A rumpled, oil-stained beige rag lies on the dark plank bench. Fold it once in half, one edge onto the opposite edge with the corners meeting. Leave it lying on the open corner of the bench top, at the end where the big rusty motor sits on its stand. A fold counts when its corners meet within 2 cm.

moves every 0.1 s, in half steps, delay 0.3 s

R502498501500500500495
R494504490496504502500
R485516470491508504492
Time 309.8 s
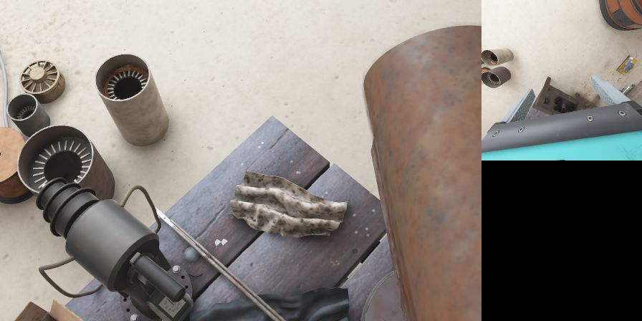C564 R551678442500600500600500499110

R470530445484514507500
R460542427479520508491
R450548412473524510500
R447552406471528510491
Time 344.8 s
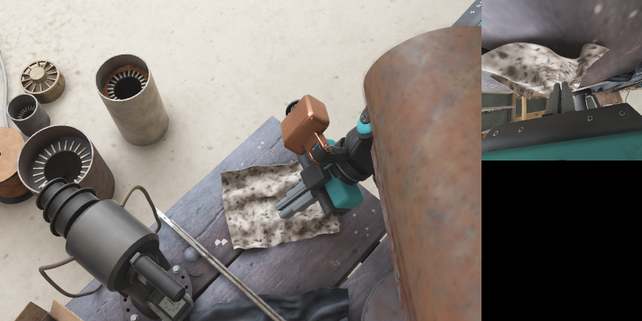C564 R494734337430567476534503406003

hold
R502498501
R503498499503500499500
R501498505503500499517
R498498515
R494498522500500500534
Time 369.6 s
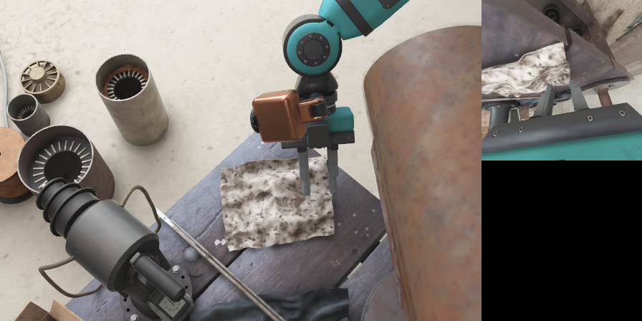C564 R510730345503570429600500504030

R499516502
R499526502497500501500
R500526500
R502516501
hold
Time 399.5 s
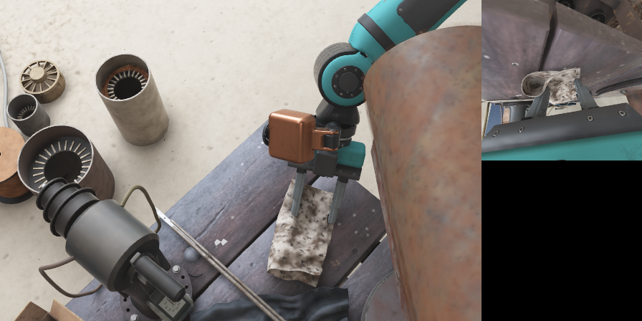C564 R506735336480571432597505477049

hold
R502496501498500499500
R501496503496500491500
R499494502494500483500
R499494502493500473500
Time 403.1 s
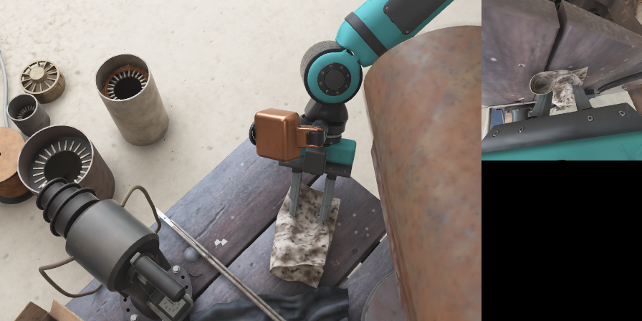C564 R504735337485571431597498476047

R522498494499500497512
R522498494
R518498497499500497500
hold
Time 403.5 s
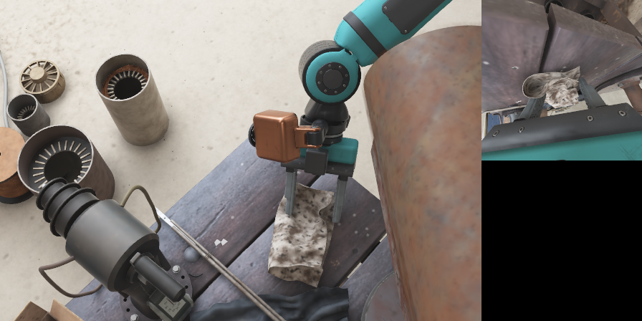C564 R507735336488571431597495477074

hold
hold
hold
hold
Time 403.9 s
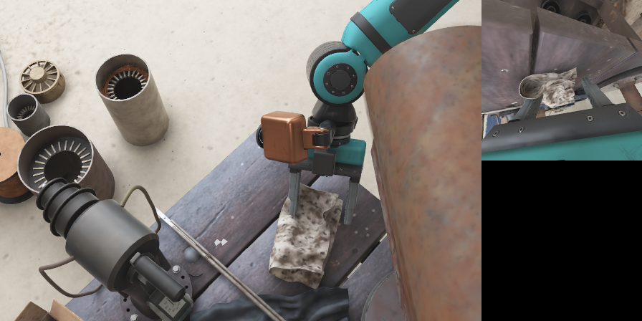C564 R509735336488571430597494477077

hold
hold
hold
hold
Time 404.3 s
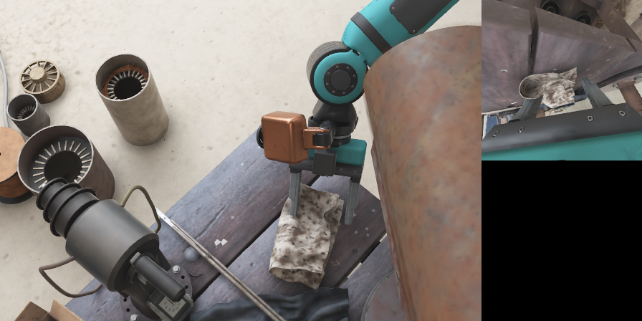C564 R509735336488571430597494477077

hold
hold
R499474502500500500497
R497454505499500502483
R488440512499502506500
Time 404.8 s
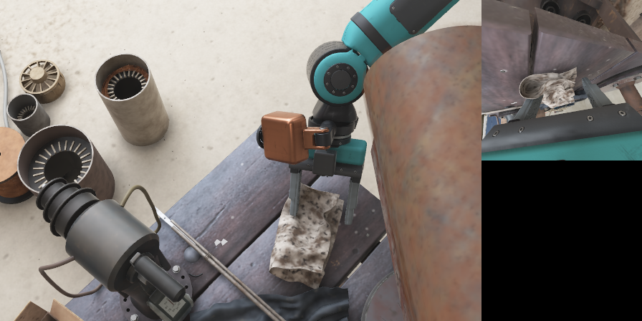C564 R509735336488571430597494477077

R483444518498502508500
R485464514
hold
R498492503
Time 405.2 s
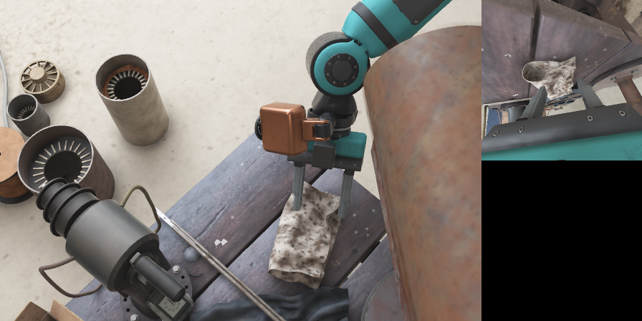C564 R508727337486570430597496476060

hold
hold
hold
hold
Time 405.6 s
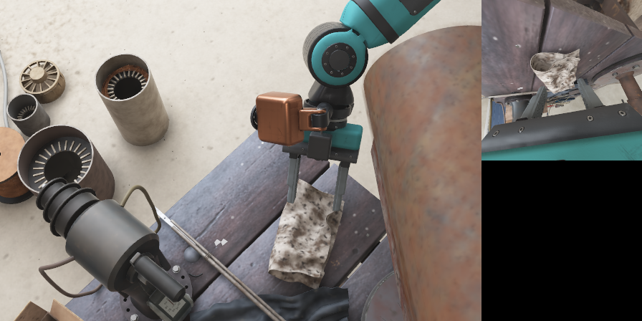C564 R506726338485570430597497476060

R505498503499506502481
R510502506499514502460
R514506508500522500471
R515508509500524500482
R513508510500522500500
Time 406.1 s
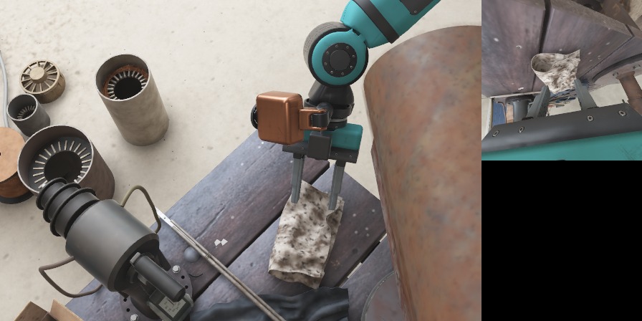C564 R507726338483569430596497473026

R511504509500518500500
R508502507500512500500
R502502504
R502512501
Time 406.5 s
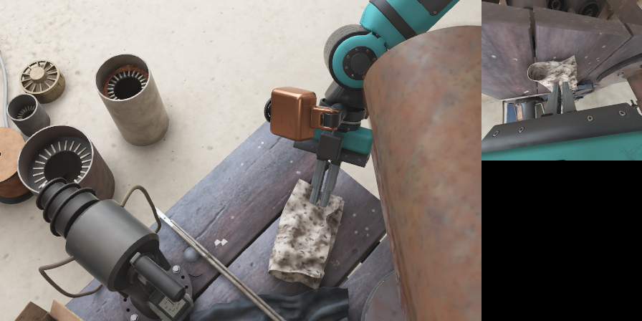C564 R509728340474569433592497461005

R502524501
R502534501
R502536501
R502524501
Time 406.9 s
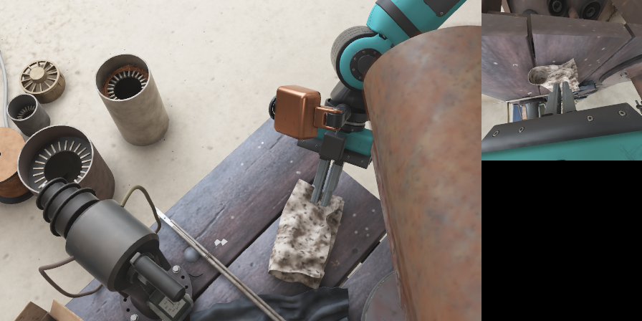C564 R509730340472569434591497459005

hold
R502498501500500500497
hold
hold
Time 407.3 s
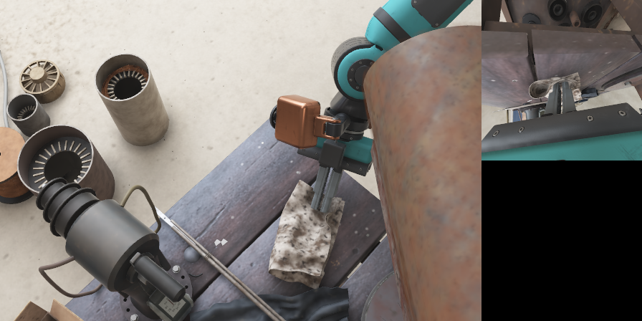C564 R509735340472569434591497459005

R501496503500500500507
hold
hold
hold
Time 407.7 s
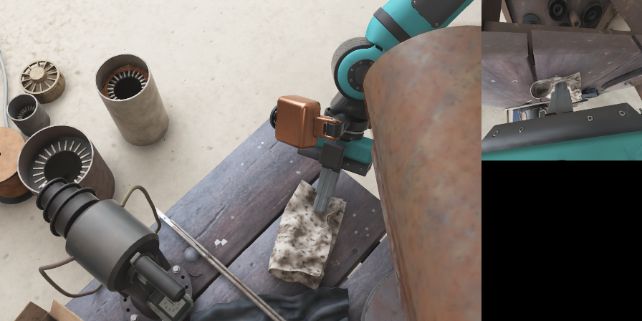C564 R509735340472569434591497459004

hold
R502498501
R499498502
R499500502498500499510
R503500499
R511500497500500500514
R515500495
R516500493500500500509
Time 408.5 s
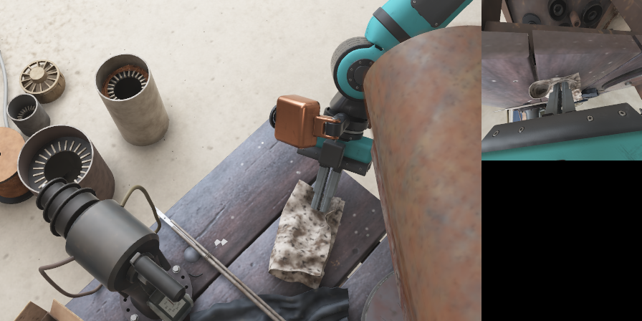C564 R509735340472569433591497459014

R516500493
R515500495
hold
hold
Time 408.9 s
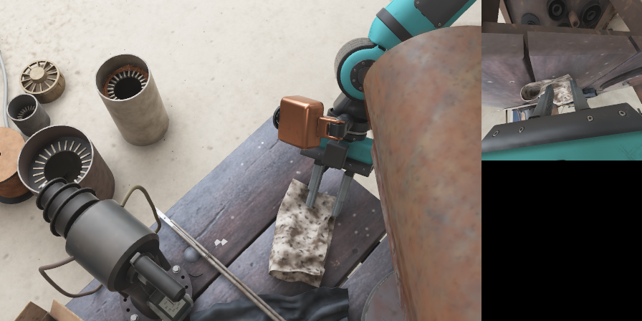C564 R511735339472569433591497459033

hold
hold
R502500501501500498496
hold
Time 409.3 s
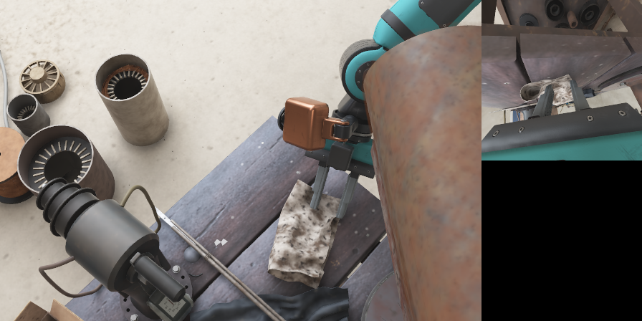C564 R512735339472569433591497459033

R499502502503500499500
R500502500504500505500
R500502500503500507496
R501502503
R501502503502500501495
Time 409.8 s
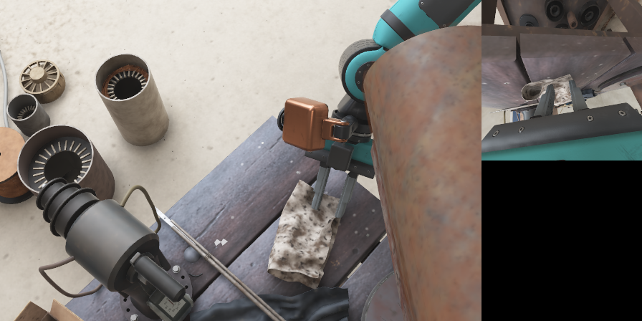C564 R512735339472570434591497459029

R498500503
R498500503500500500494
R498502503
R499502502
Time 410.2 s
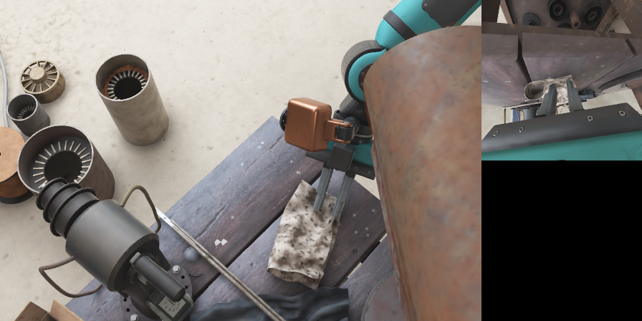C564 R512735339470570435591500459020

hold
hold
R498502503501498498500
R492502509503496499500
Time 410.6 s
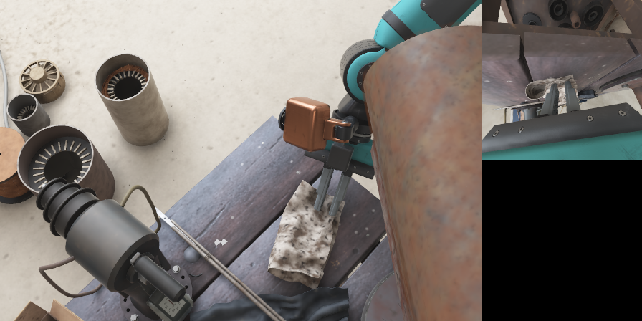C564 R511735339470569434591500459014

R485500517503488499500
R481500524502482501500
R477500531500474500500
R473500537500470500500
R470498543500466500500
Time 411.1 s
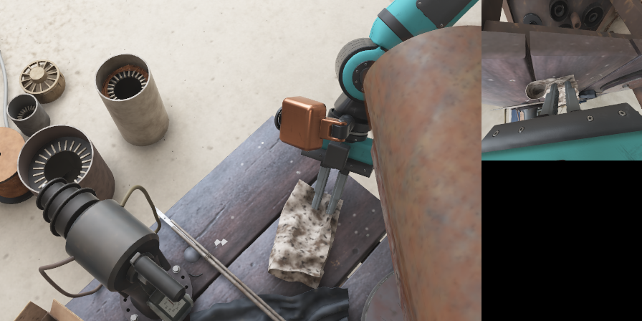C564 R510735340473570434593500462014

R470498543500464500500
R469498544498464499500
R470498543498464499500
R470498543500466500500
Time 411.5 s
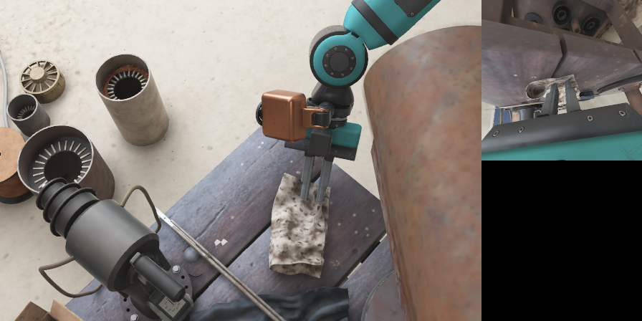C564 R505735346485570430598500479014

R472500539500466500500
R476498537500470500500
R479500532500474500500
R486498524500482500500
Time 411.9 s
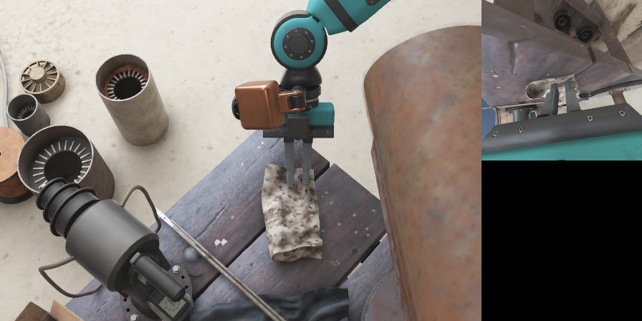C564 R500735353500570429600500499014

hold
hold
hold
hold
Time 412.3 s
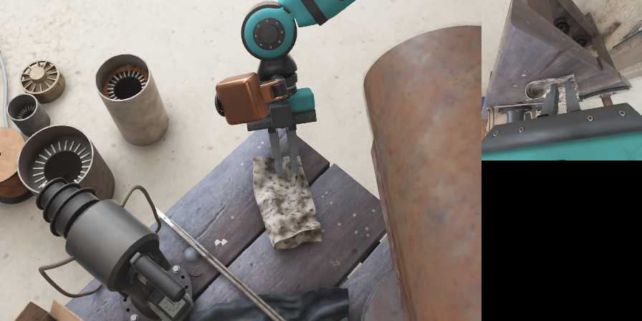C564 R496735358510570429599500514014

R502494501500500500504
R500488500
R500468500
R501448498500504500497
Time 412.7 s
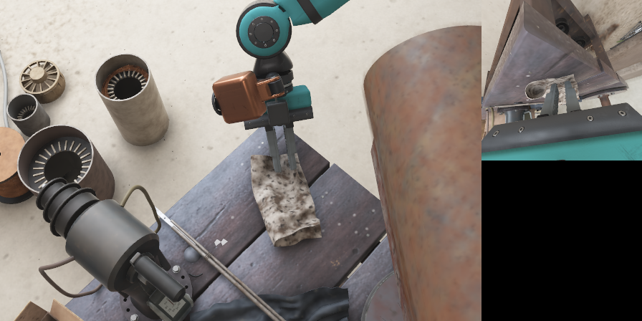C564 R496735358510570429599500514017

R504444493500514500500
R506458485499526497500
R508474479499538497500
R507480476499542497496
